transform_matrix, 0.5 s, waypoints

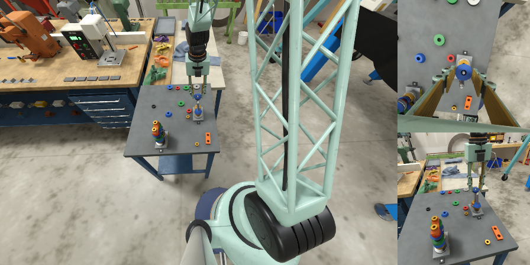R 697 179 188, 0 0 -100, 0 -100 0, 50. Camera 47 206 793, 51 -3 -86, -5 -100 0
matrix: 1.000 0.000 -0.001 0.697 0.000 -1.000 -0.001 0.179 -0.001 0.001 -1.000 0.188; gripper: 0.050

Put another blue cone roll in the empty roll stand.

matrix: 1.000 0.000 0.002 0.698 0.000 -1.000 0.000 0.180 0.002 0.000 -1.000 0.124; gripper: 0.042
